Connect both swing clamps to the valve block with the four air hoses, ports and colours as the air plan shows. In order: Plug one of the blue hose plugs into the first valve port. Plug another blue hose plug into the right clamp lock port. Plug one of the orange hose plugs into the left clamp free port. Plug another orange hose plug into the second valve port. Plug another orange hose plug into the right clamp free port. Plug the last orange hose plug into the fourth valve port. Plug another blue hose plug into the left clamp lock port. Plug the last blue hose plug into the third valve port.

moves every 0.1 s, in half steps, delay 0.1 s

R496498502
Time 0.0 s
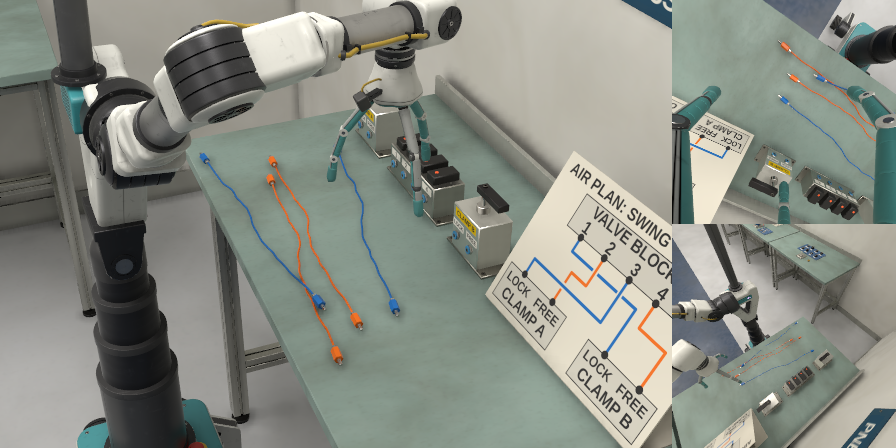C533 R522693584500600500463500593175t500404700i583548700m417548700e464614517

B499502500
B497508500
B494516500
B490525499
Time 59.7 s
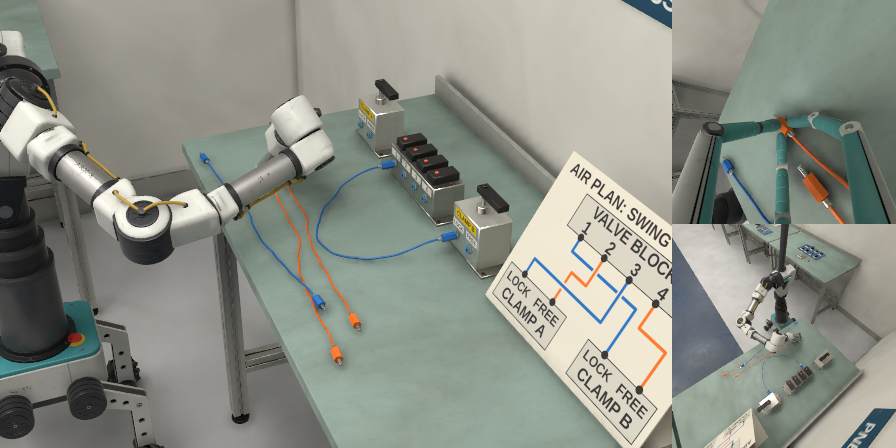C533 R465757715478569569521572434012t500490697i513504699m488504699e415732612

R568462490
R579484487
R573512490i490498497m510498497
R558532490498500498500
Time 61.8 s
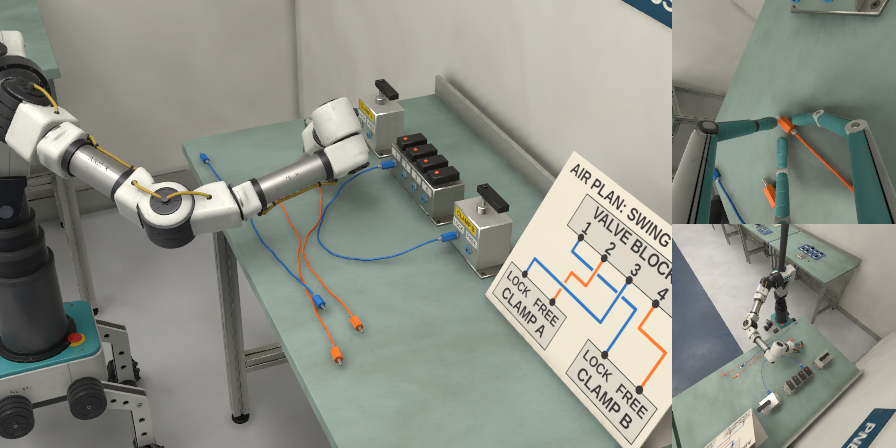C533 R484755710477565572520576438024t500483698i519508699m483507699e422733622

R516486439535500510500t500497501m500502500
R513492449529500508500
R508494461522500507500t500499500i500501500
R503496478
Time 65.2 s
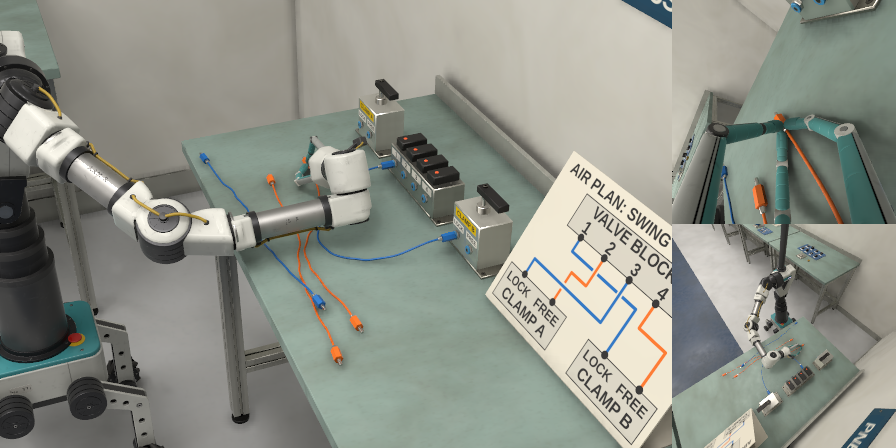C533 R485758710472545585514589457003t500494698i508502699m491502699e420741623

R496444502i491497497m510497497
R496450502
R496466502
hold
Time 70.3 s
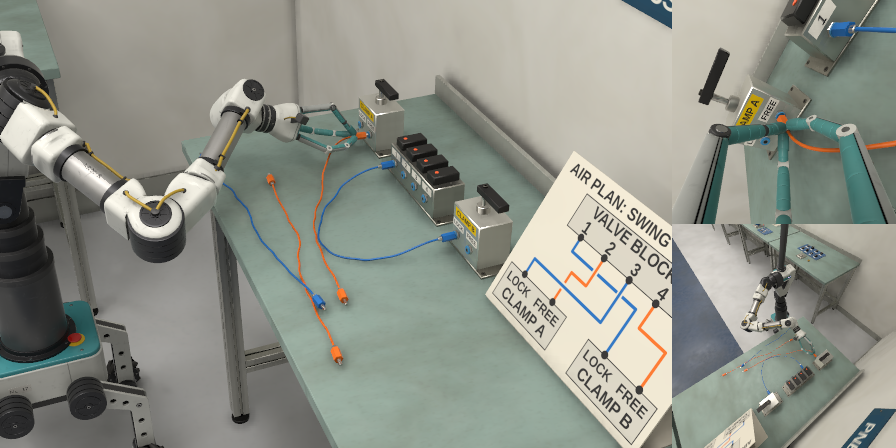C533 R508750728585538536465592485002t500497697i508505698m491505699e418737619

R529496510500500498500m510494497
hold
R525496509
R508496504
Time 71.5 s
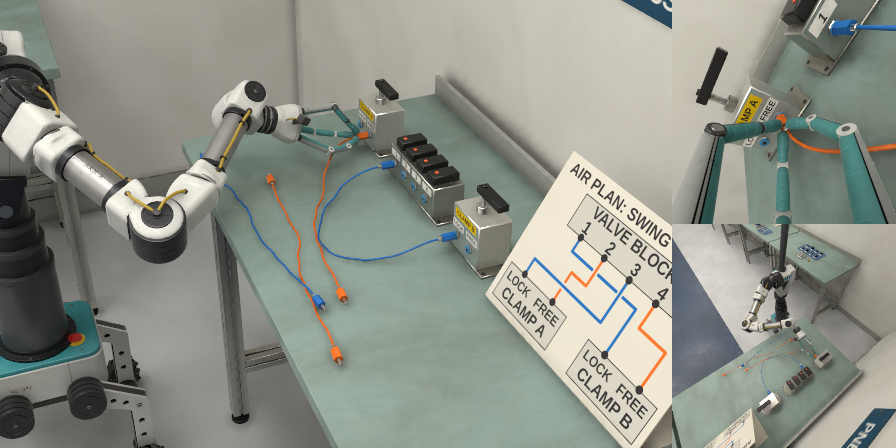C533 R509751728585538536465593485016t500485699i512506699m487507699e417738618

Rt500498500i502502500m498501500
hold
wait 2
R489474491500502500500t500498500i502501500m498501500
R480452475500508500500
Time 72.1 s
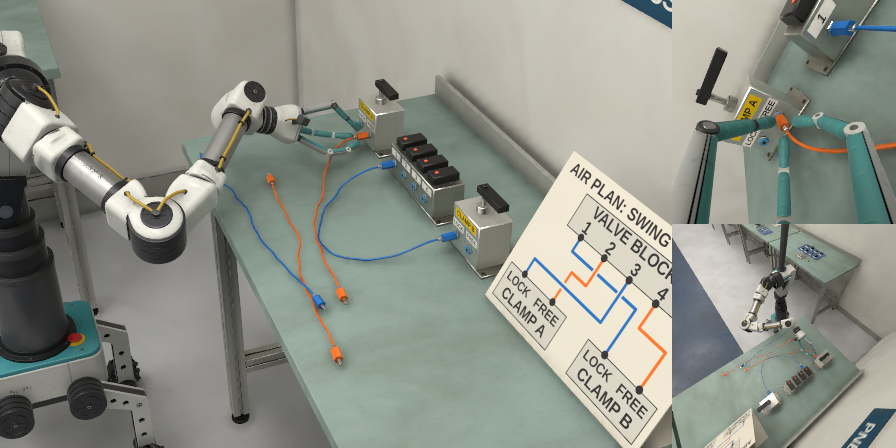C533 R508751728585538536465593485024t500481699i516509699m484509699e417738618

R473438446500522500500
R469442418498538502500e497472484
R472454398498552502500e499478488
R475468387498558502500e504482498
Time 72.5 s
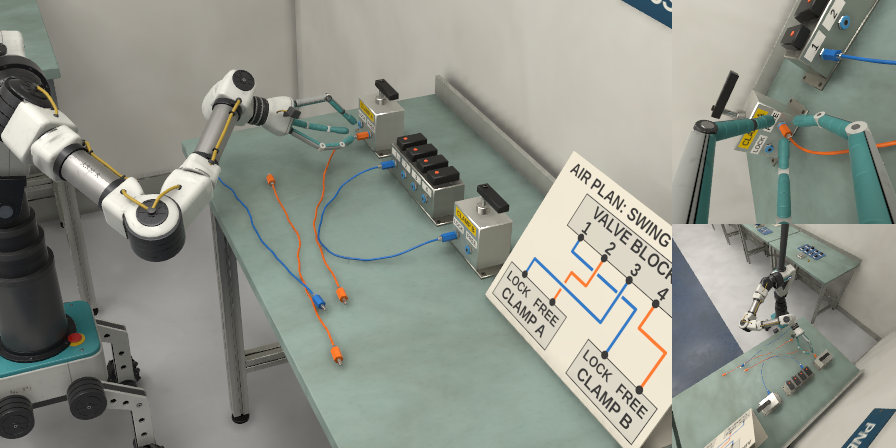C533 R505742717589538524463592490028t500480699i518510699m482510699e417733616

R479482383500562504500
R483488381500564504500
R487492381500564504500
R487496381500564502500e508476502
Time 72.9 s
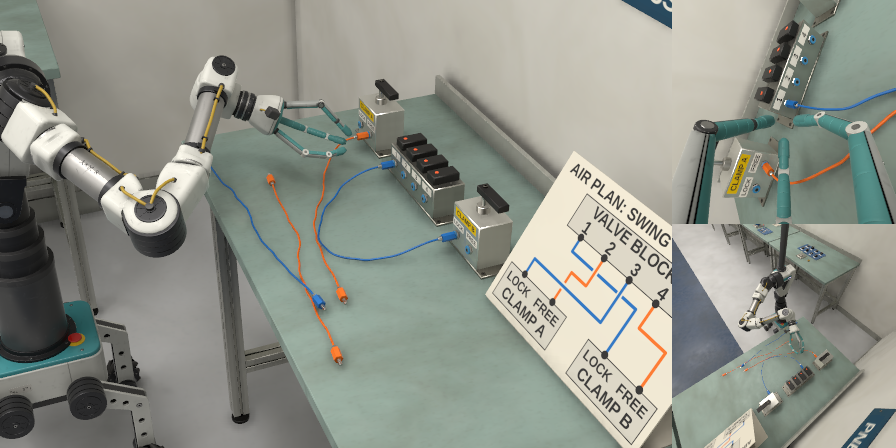C533 R502740696591540493460592503028t500480699i518510699m482510699e418732616

R489500380500564502500e510454497
R491500380500564502500e509440489
R493502386500558504500e508440492
R494504398500552504500e506442492
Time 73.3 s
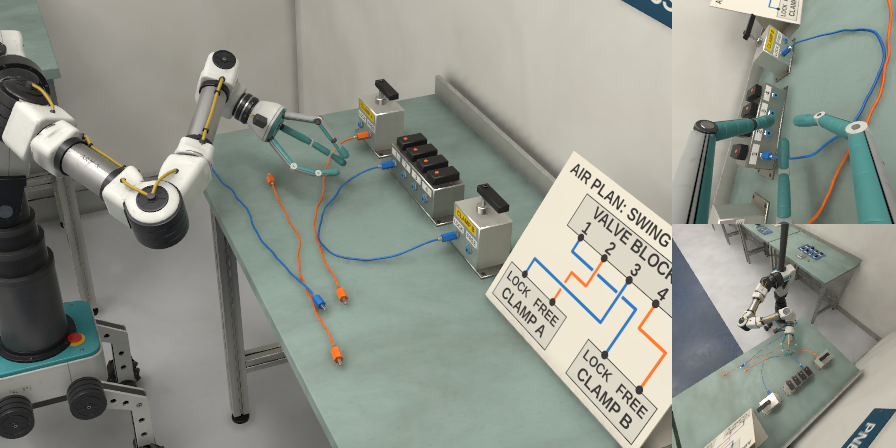C533 R501740673583541462463591518028t500480699i518510699m482510699e419724615

R496504408500548502500e505426490
R495502416500544502500e506408494
R497502420500540502500e504400496
R497504420502540502500e500406496
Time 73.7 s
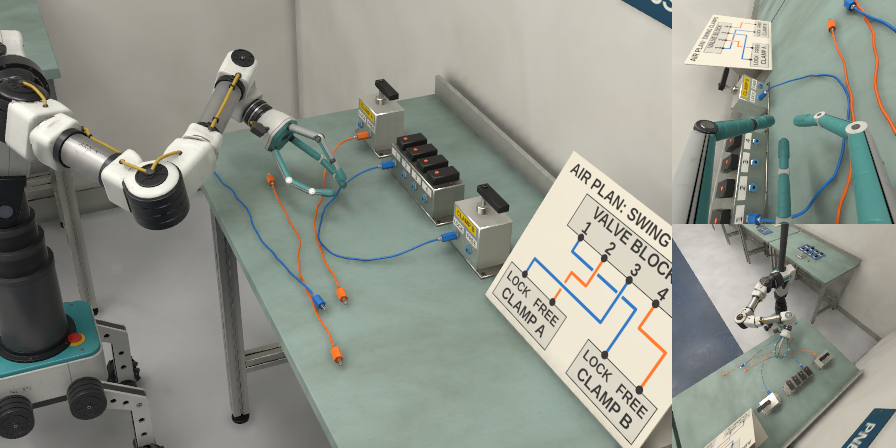C533 R500741657569542441468591527028t500480699i518510699m482510699e421710614

R496508406502546502500e498416498
R497512390502552502500e498426504
R499516378502558502500e498442504
R498518374502558502500e498458504
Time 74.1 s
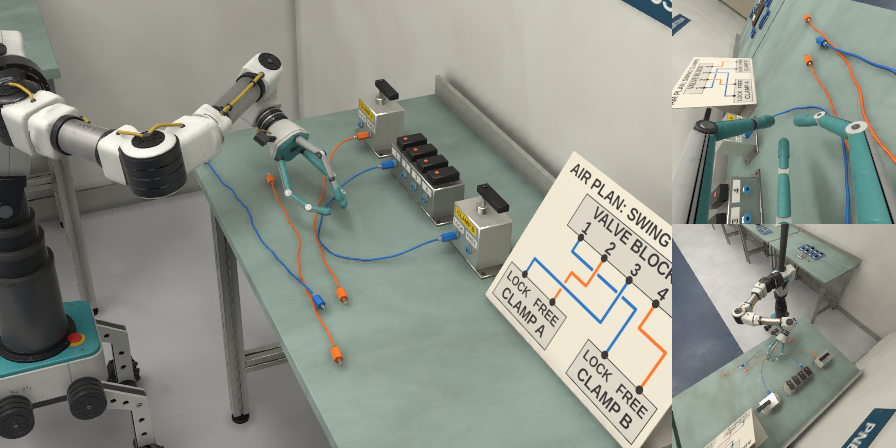C533 R499743639551543426476590536028t500480699i518510699m482510699e420697615

R499524380504552502500e498468504
R500526394502544502500e500474506
R499530414502530500500e498482502
R498528438500518500500
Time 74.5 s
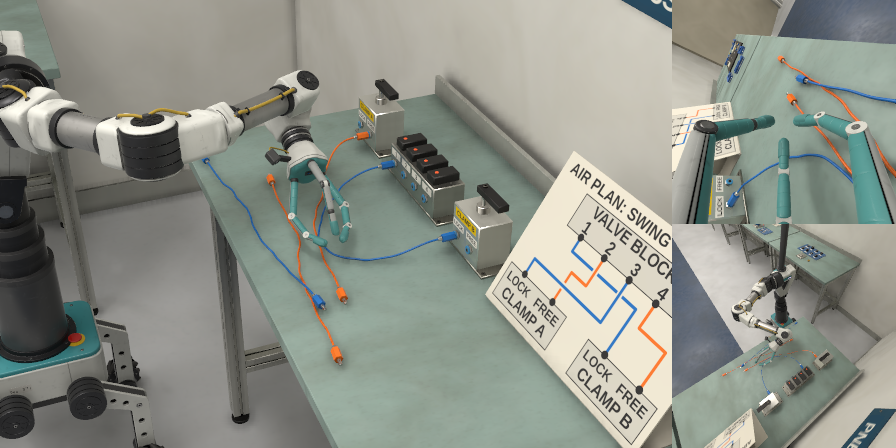C533 R498748619527545415487589543028t500480699i518510699m482510699e420692616

R498522464
R497510484
hold
hold
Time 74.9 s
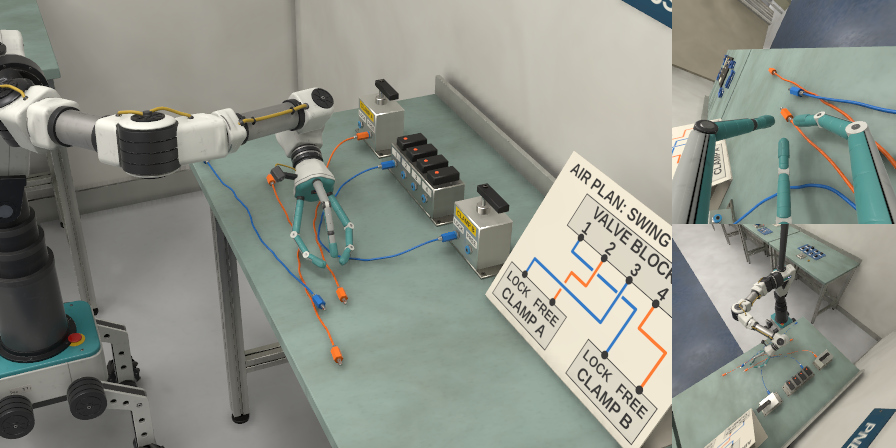C533 R498752612522545413489589544028t500480699i518510699m482510699e420692615

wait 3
R498496502
hold
hold
R501502484
R506510468
R509524451500502500500
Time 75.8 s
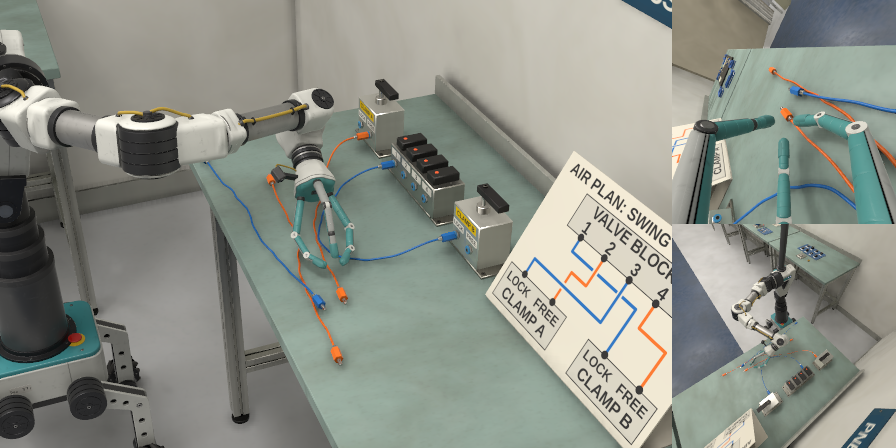C533 R498752611522545414489589544028t500480699i518510699m482510699e419693614

R511534447
R507538457
R504536470502500500500
R501522484
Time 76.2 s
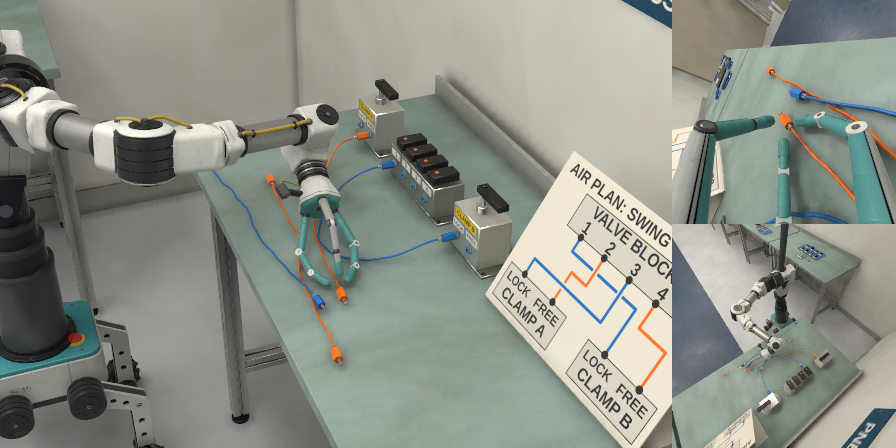C533 R500758603521545413489589544028t500480699i518510699m482510699e418695612

R500510494i500502501
Rm500505501
Rt500502500i498504501m502504501
Rt500504500i496503501m504502501
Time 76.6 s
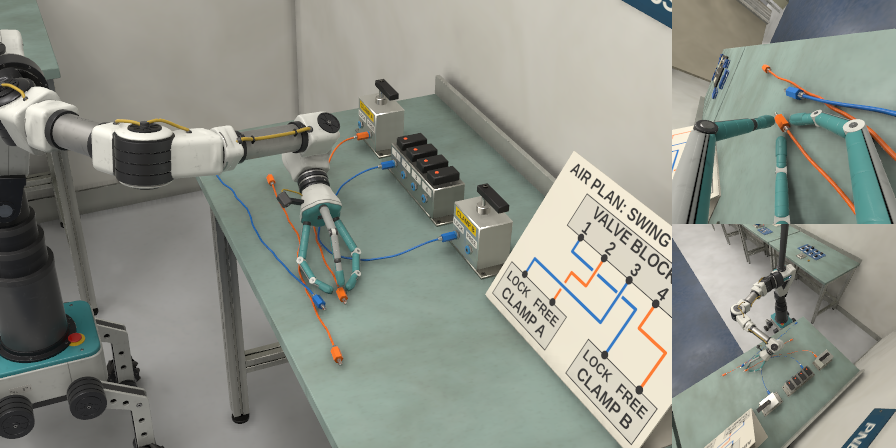C533 R500759602522546414489589544025t500480699i517505698m483505698e418696612

Rt500504500i496502501
Rt500504500i496502501m504502501
Rt500504500i496502501m504502501
Rt500504500i495502501m504502501
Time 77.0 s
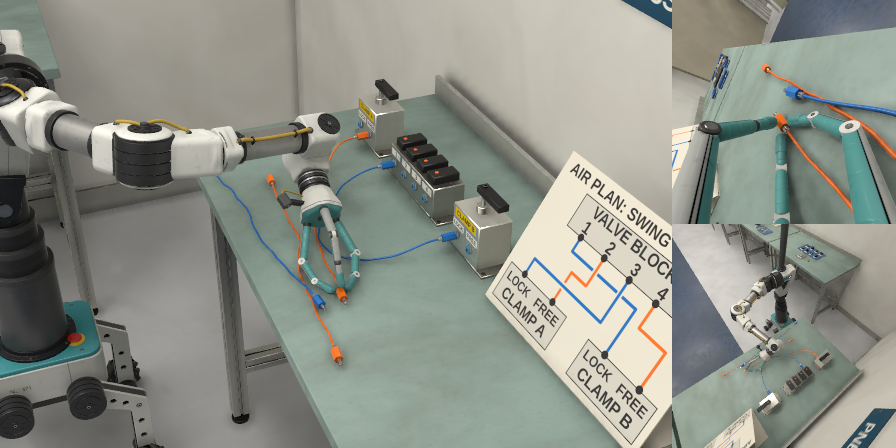C533 R501760602522546414489589544015t500485699i513503699m487503699e418696612

Rt500504501i495502501m505502501
Rt500504500i494501500m505501500
Rt500505500i494501500m505501500
Rt500503499i496501499
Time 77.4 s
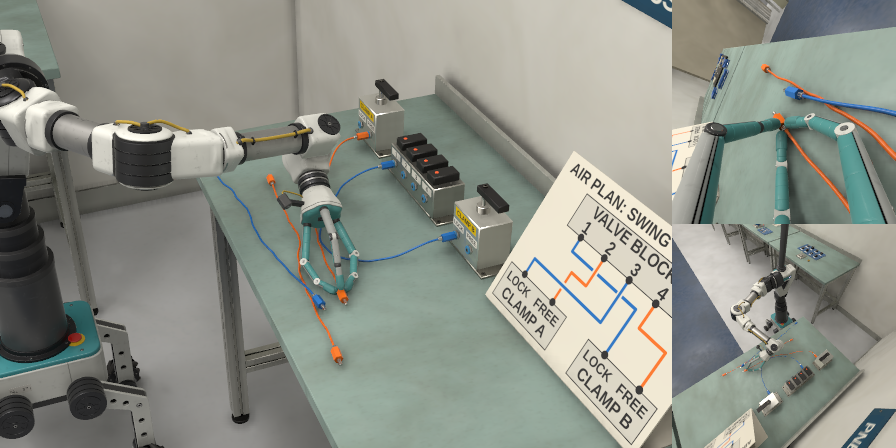C533 R501760602522546414489589544007t500489700i509502700m490502700e418696612

Rt500506498i491498497m509498497
Rt500507497i490497496m511498496
Rt500508497i489497496m511497496
R496494500
R496486500i490497497
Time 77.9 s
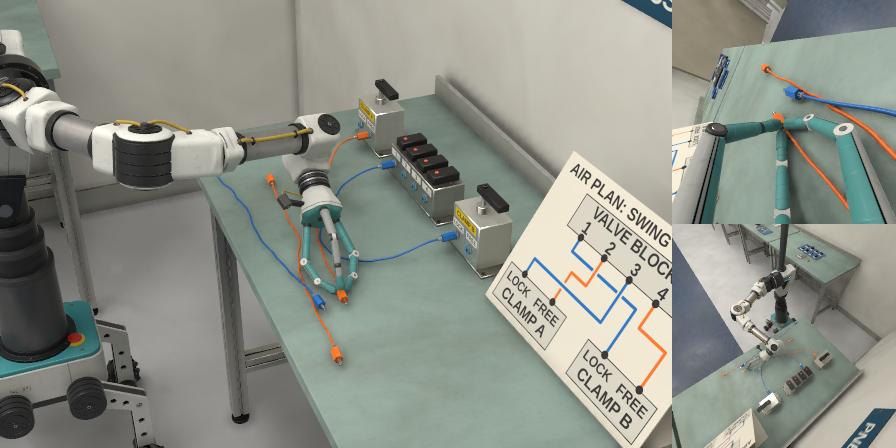C533 R501760602522546414489589544005t500490699i508501699m491502699e418696612

R496472500
R498460502
R498446502
R498444502
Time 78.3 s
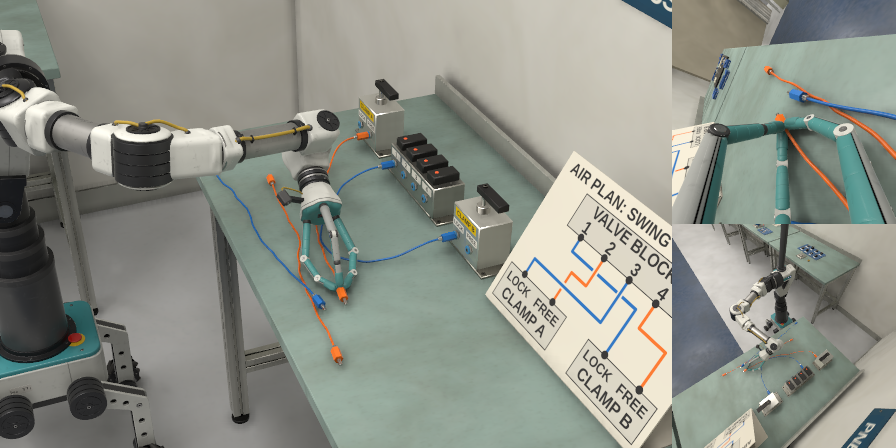C533 R501756602522546414489589545002t500495698i508502699m492502699e417695611

R496458502
R496474502
hold
hold
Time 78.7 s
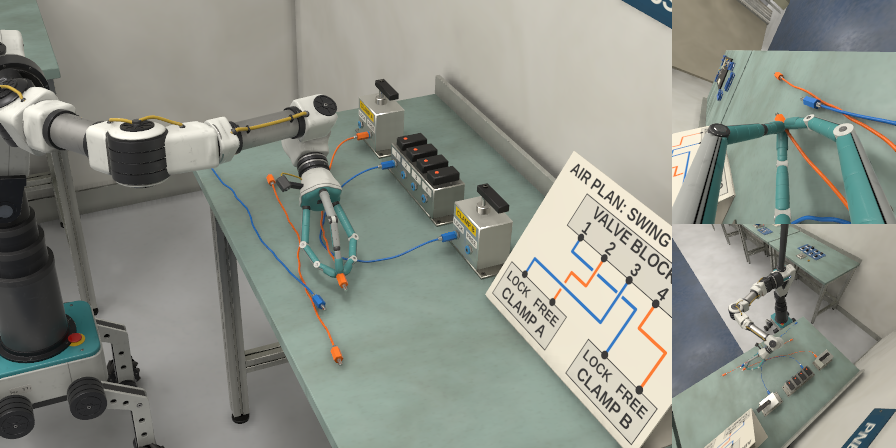C533 R500750602522546414489589545002t500495698i508502699m492502699e416693610

hold
R497484518498490500500e498494498
R498472536498478500500e489486491
R498466562498460498500
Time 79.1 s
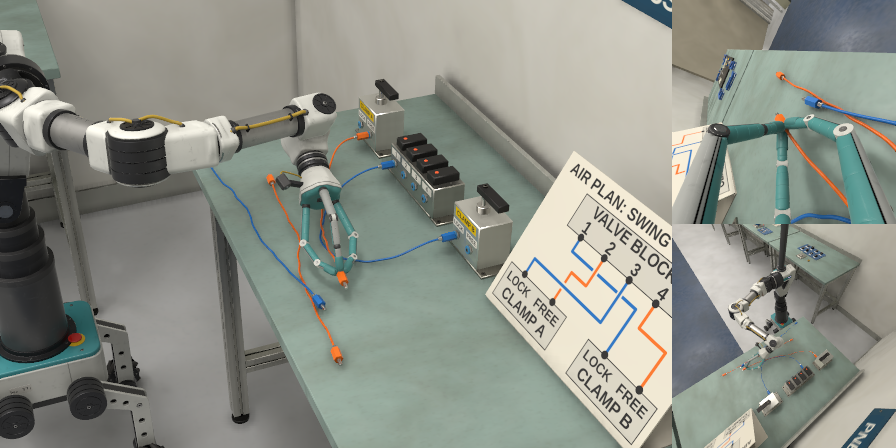C533 R501749604526545415487589543002t500495698i508502699m492502699e415692610

R497470580498444498500
R496478592496434498500
R496484598496428498500
R498488602496426498500
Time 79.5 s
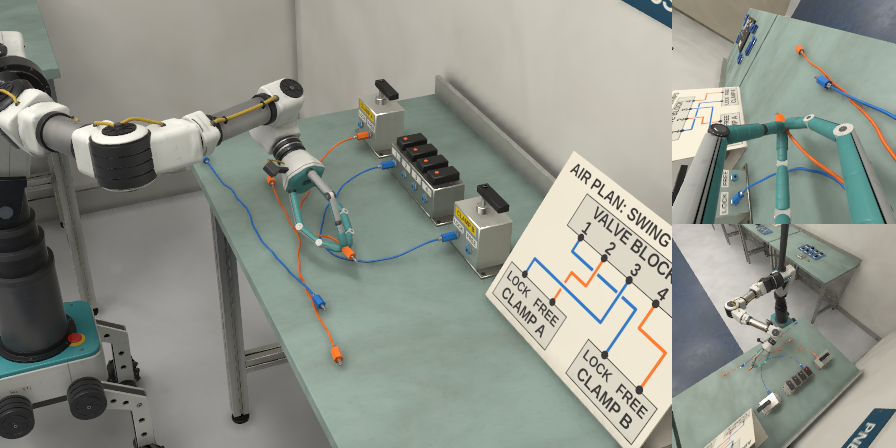C533 R503744619554544428474590535002t500495698i508502699m492502699e408693603

R500492602498426498500
R502496602498426496500i490497496
R504498600498426496500e439536454
R506502600498426496500
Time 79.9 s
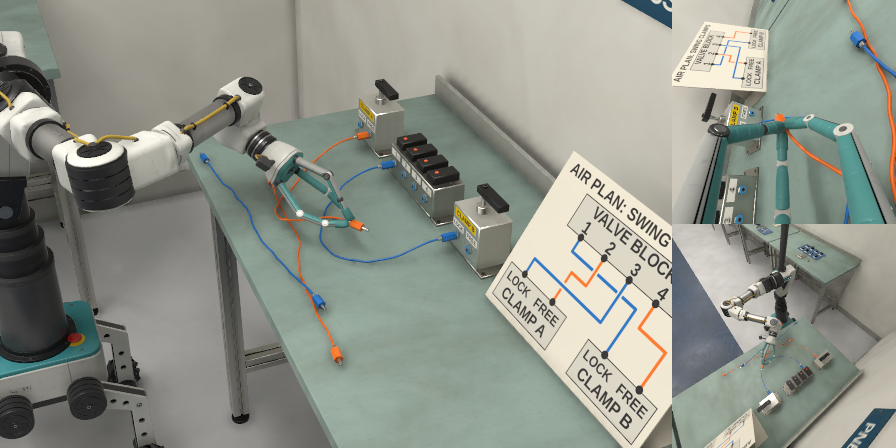C533 R505744637579542456463591520002t500495698i508502699m492502699e400698595

R510502600500426496500
R512506601500426496500
R518508601500426496500
R522512601500426496500
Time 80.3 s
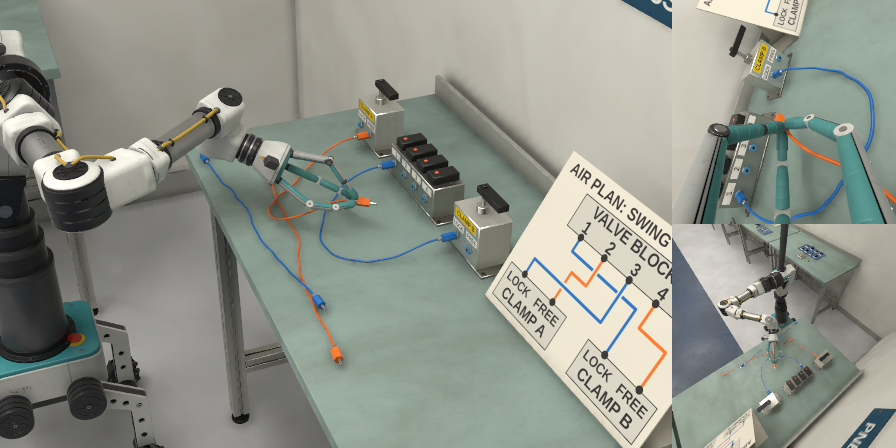C533 R508745657591540492460592503002t500495698i508502699m492502699e391703590

R530516600502430496500
R538520594502438496500
R547522585502448498500
R550522567502466498500
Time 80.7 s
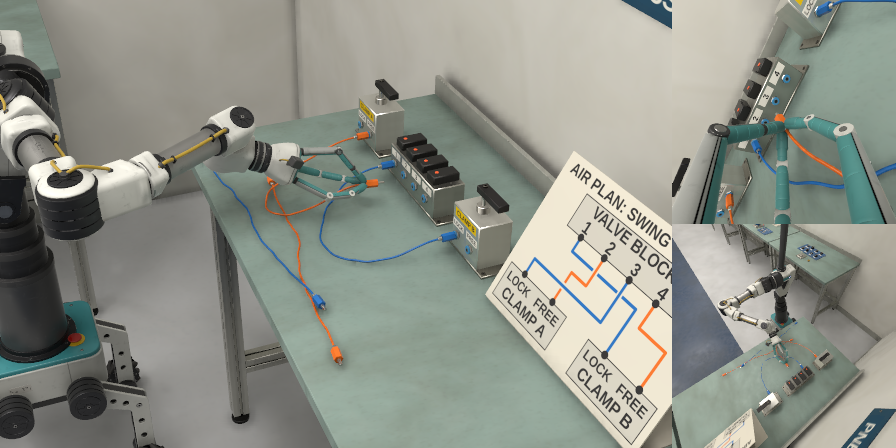C533 R513748675589539525463592489002t500495698i508502699m492502699e392704590

R549520547502480500500
R532514528
hold
hold
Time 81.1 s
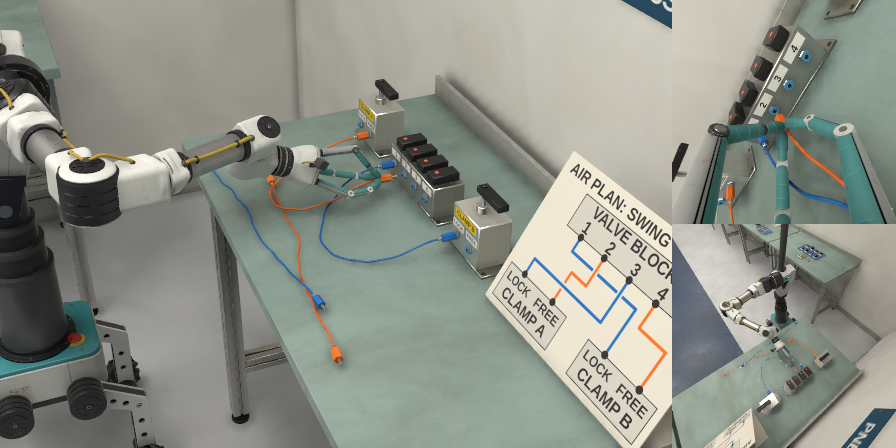C533 R520751682586538533464592486002t500495698i508502699m492502699e398701594

hold
hold
hold
R504496504
R508496506498498502500
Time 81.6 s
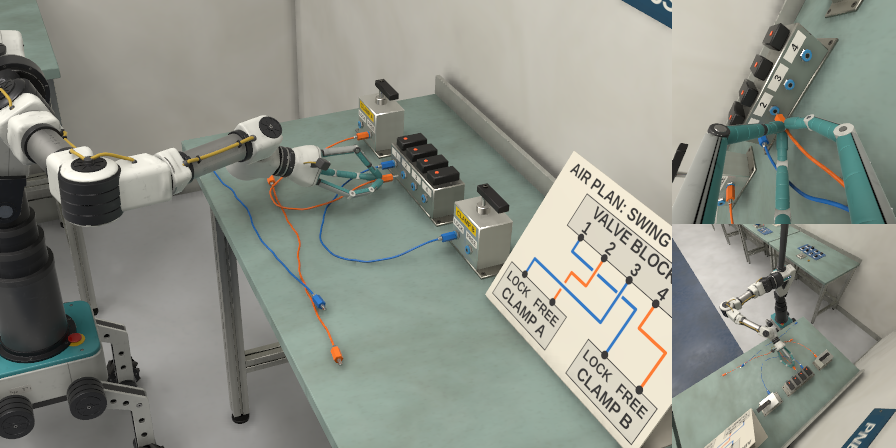C533 R520751682586538533464592486002t500495698i508502699m492502699e398701594

R512496507
R512496507
R514496507
R514496507
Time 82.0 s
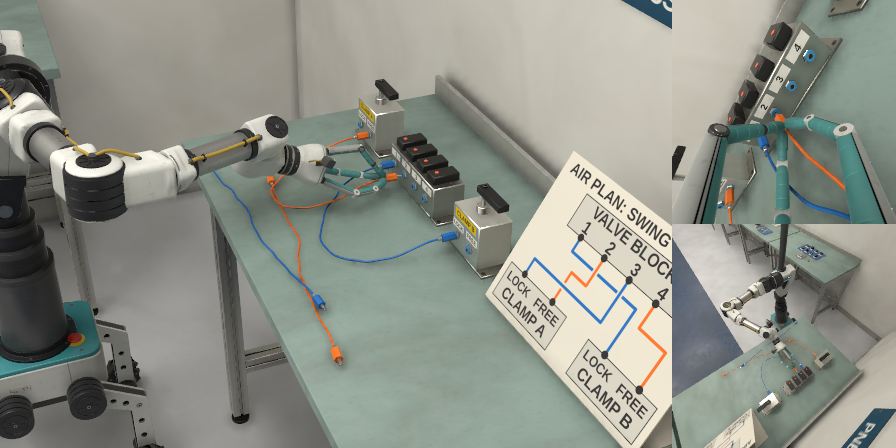C533 R523751683586539533463592485002t500495698i508502699m492502699e400700595

R515494509
R517492509
R521492511
R523494511
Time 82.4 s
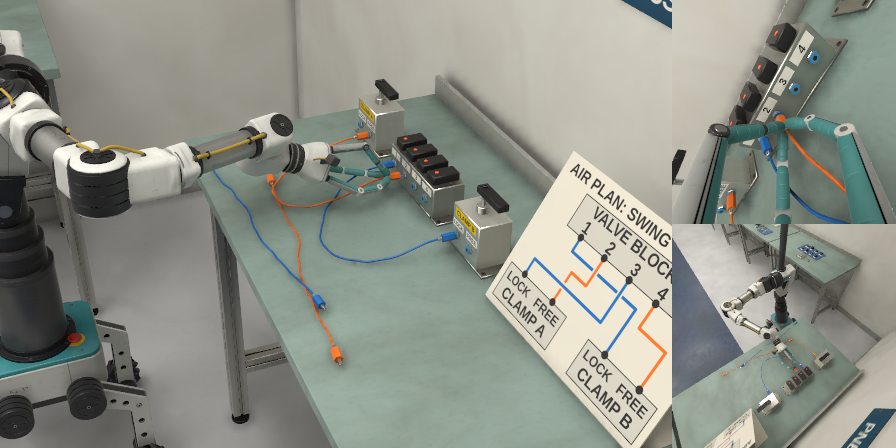C533 R524751684585540533463592485002t500496697i508503699m492503699e402699597

R525494511m510496497
R527494510
R527494510
R525494511
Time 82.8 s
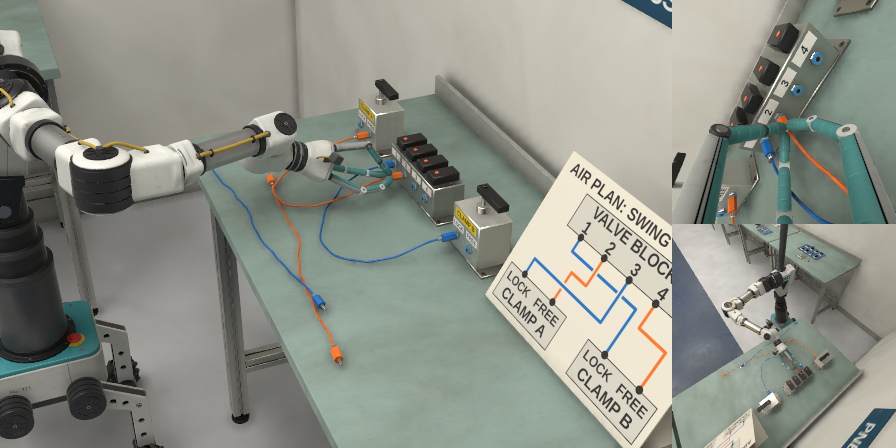C533 R526751684585540534463591485003t500498697i508506699m491506699e404698598

hold
hold
R510498505
R502500502
R496502500
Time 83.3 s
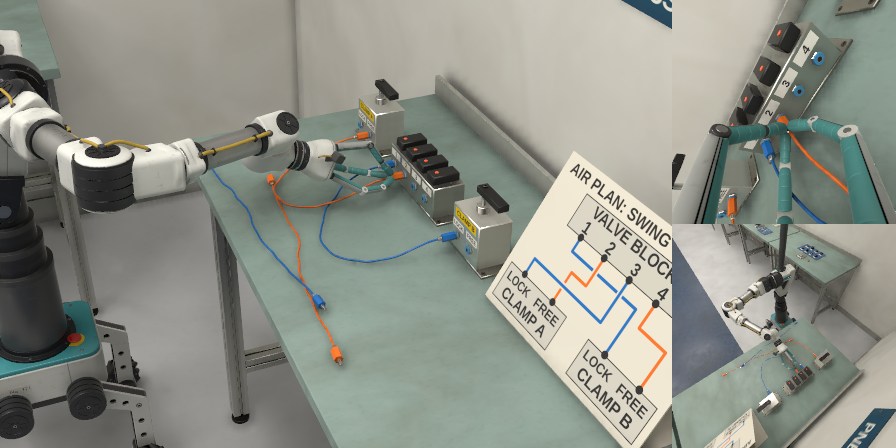C533 R526750684585540533462591485003t500498697i508506699m491507699e404699598

R492502498i490493497
Rt500497501i494497498m506497498
Rt500491502i502502500m498502500
Rt500487502i507506500m493506500
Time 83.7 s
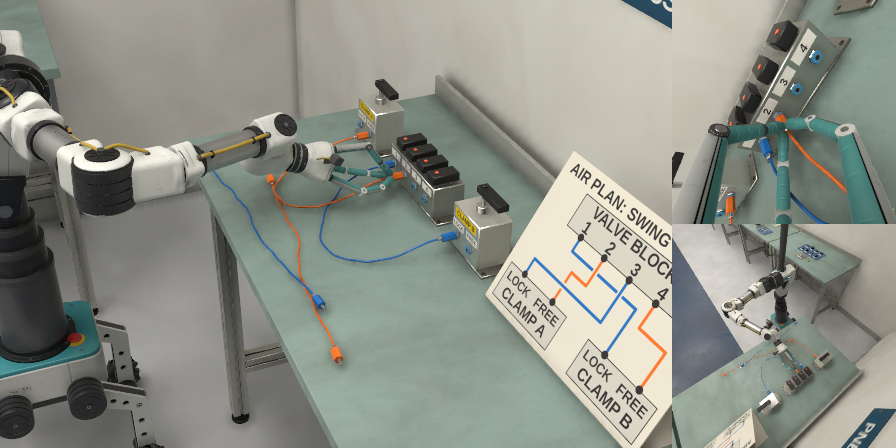C533 R526751684585540534463592485003t500495697i508503699m492503699e403699597

Rt500487502i508506501m492506501
Rt500494501i507505501
Rt500498500i502502500m498501500
hold
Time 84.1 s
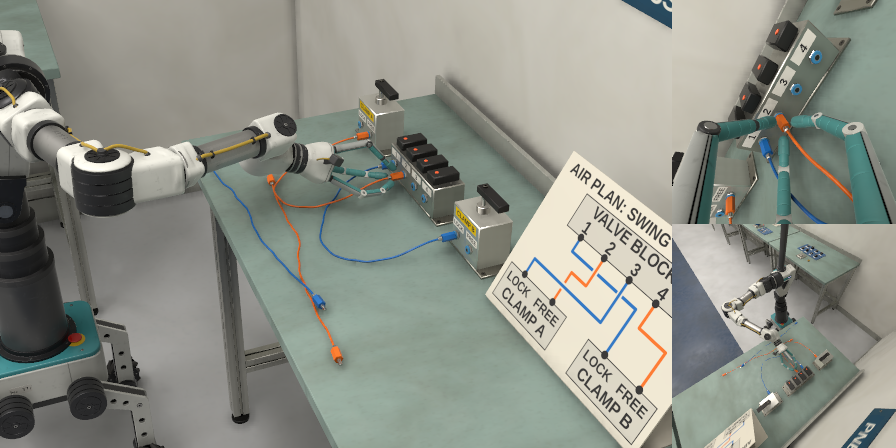C533 R526751684586539534463592485025t500481700i516509700m484509700e403700597

Ri499500500
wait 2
R485474489500502500500t500498500i502500500m498501500
R474450474500508500500
R458436440500526500500
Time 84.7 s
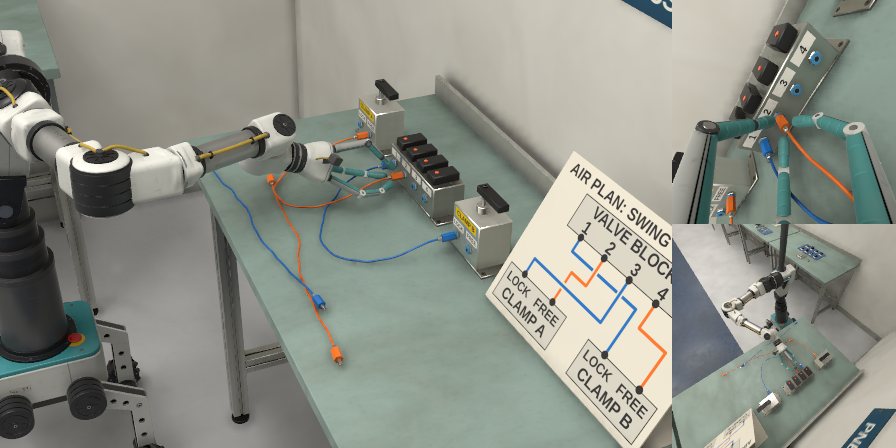C533 R524748682586539532463592486027t500480699i517510700m483510700e400700596

R451440415500542502500
R449456393500556502500
R453470381500564502500
R454482375500568502500
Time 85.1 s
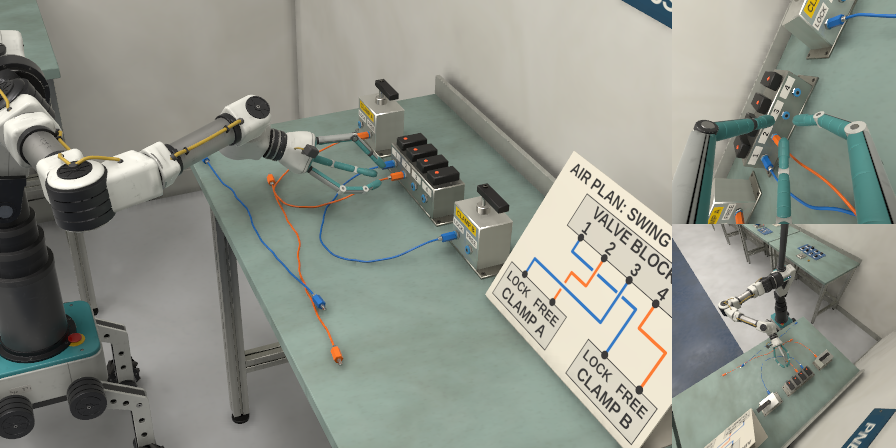C533 R517740664591540509460591496028t500479699i518510700m482510700e393703591

R458488374500570502500
R460494372498570502500
R464496372498570502500
R466500372500570502500
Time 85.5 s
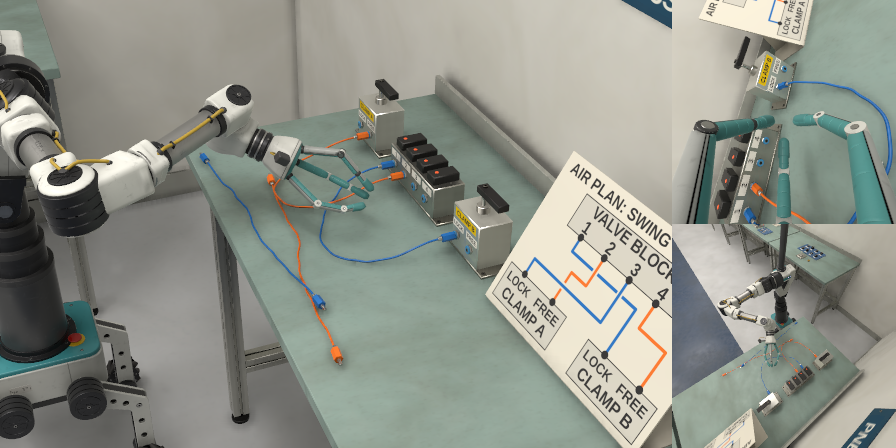C533 R511740640587542474460591512028t500479699i518510700m482510700e392703590

R466502370500570502500
R468506370500568502500
R468508368500568502500
R470512368502568502500
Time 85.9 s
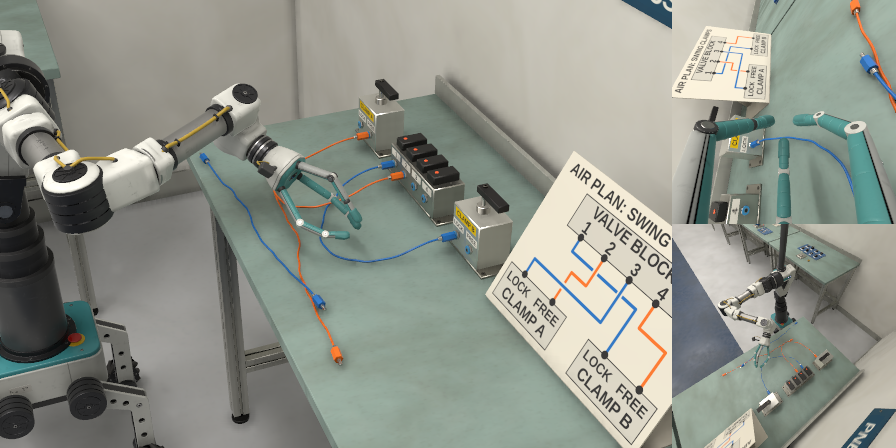C533 R505741616570543443467590527028t500479699i518510700m482510700e394702591

R472512367502568502500
R472516365502568502500
R474520365500566502500
R476524373500560502500
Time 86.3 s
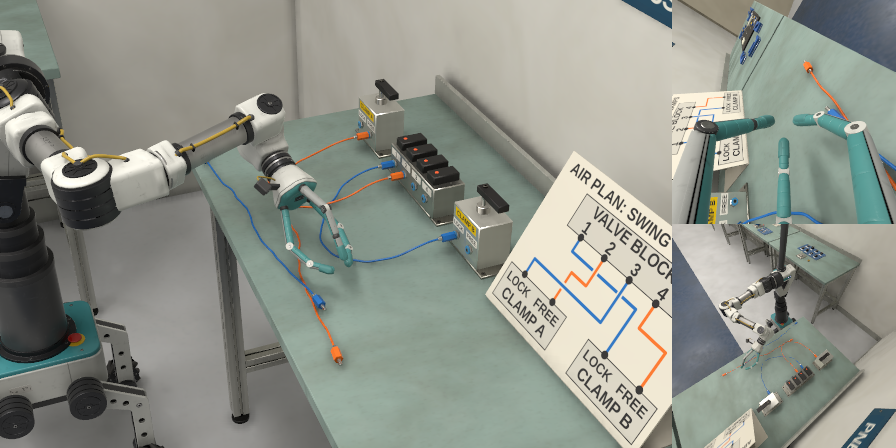C533 R499744592543545422479589539028t500479699i518510700m482510700e397702593

R479528387500550500500
R484530409500536500500
R488530433500520500500e510486505
R492522460e506480504
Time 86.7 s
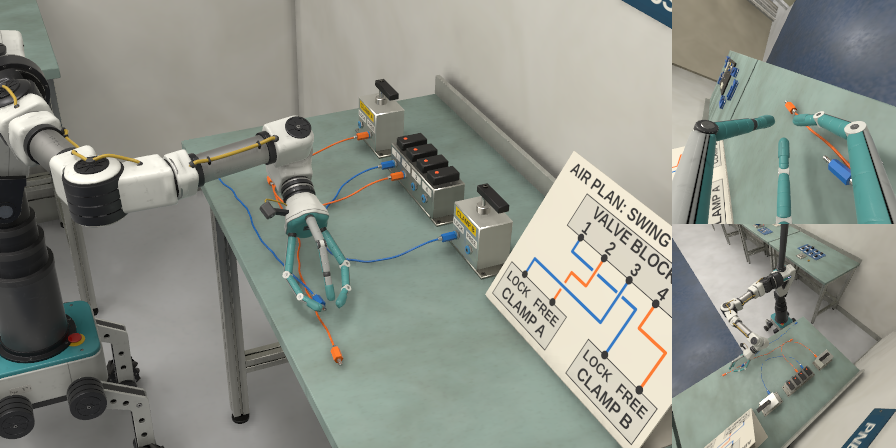C533 R496750574523545414488589544028t500479699i518510700m482510700e400702595

hold
hold
hold
hold
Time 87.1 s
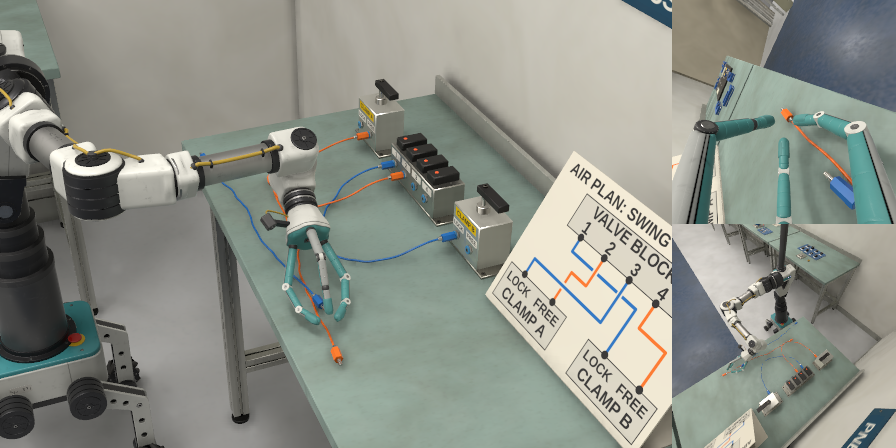C533 R495751572522545413489589544028t500479699i518510700m482510700e400699595

hold
R501502486
R506512468
R509526451500502500500
R509538449
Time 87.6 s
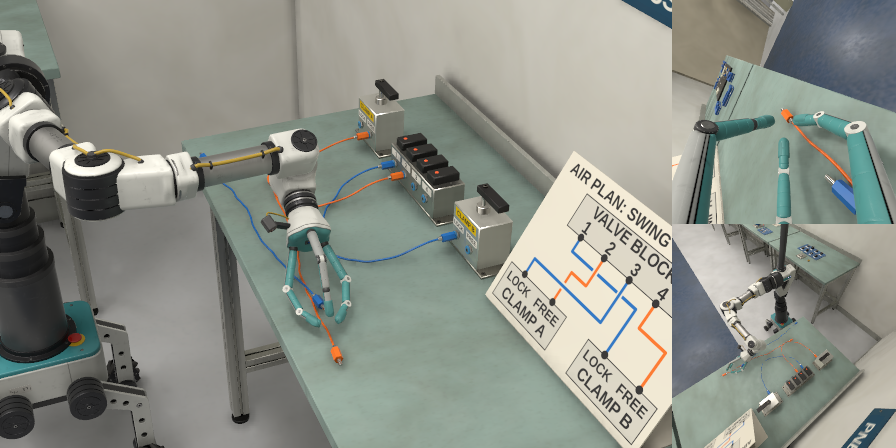C533 R496753569522545413489589544028t500479699i518510700m482510700e400700595

R508540459
R504536472
R501522486502500498500
Ri500502500
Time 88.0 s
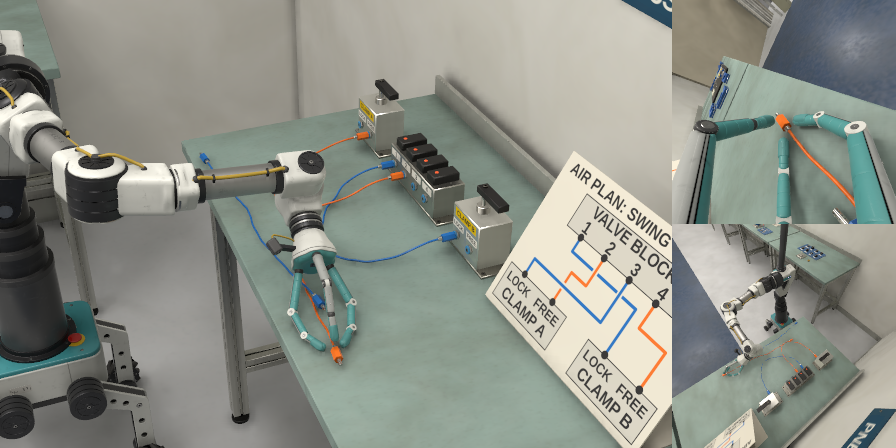C533 R498759562521545413489589544026t500479699i518507699m483507699e400701596

Ri500505501m499505501
Rt500503500i497504501m502504501
Rt500505500i495503501m504503501
Rm504502501
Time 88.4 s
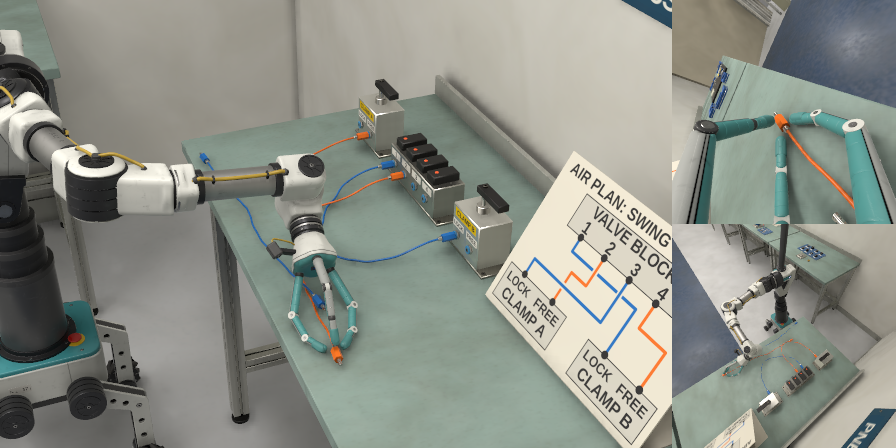C533 R498760562522545414490589544023t500481699i517504699m484505698e400701596

Rt500505500i495502501m504502501
R496502498t500505500i495502501m504502501
Rt500505500i495502501m505502501
Rt500505500i494502501m505502501
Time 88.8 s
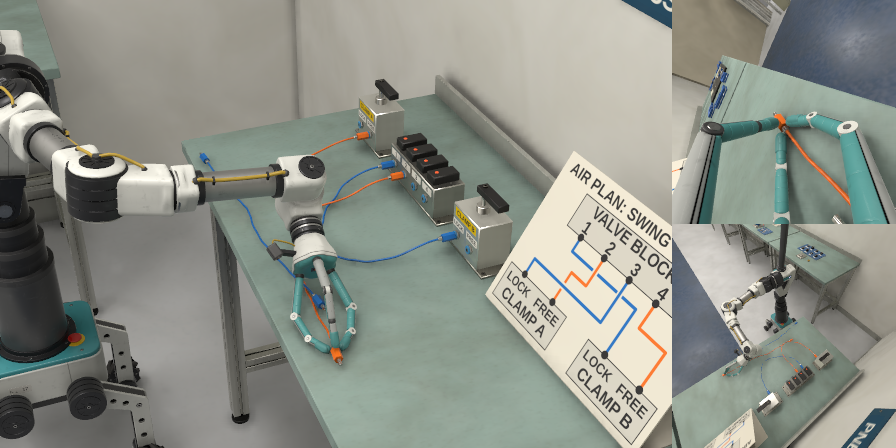C533 R498760562521546414490589544011t500488699i511502699m488502699e400701595

Rt500501500i497503500m502504500
Rt500505498i493500498m507500498
Rt500507497i490498496m509499496
Rm509499497
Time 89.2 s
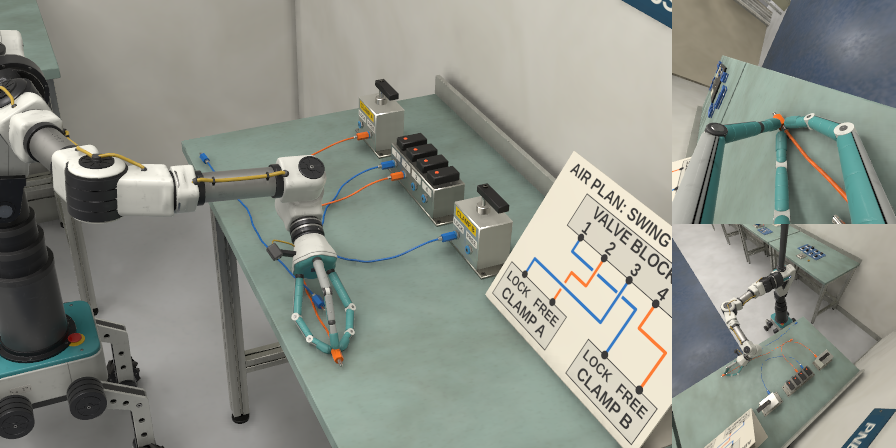C533 R498760562521546414490589544007t500489699i509501699m490502699e400701595

R496494500t500507498m509498498
R496486500
R496472500m508498498
R496460500
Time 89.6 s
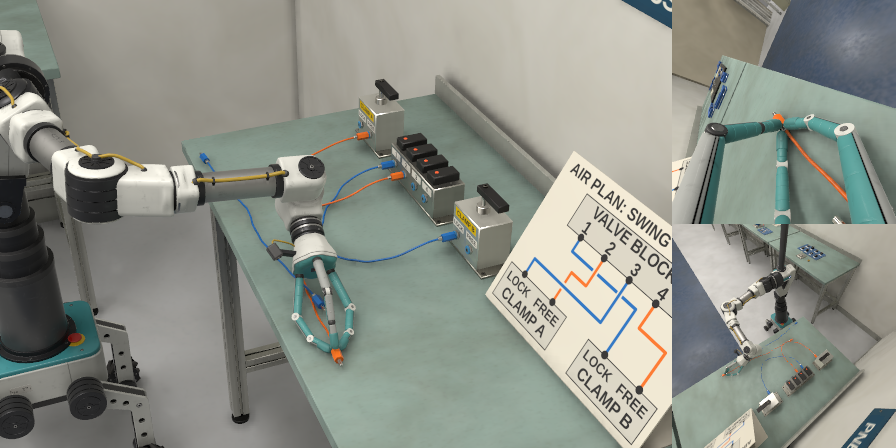C533 R498759562521546414490589544004t500492699i508502699m491503699e400701595

R496448502t500502499i491496496m509496496
R496444502t500503499i491497497m508497497
R498456502
R496474502
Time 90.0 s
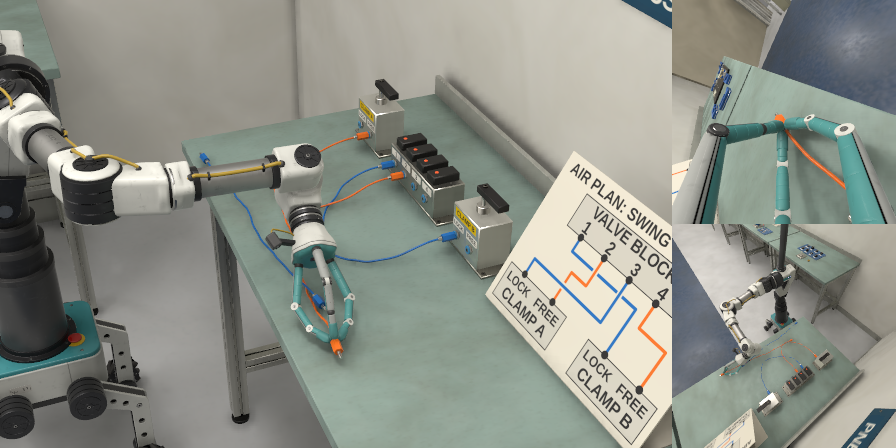C533 R498752562522546414490589545003t500493698i508502699m491503699e398701594

hold
R498494502
hold
hold
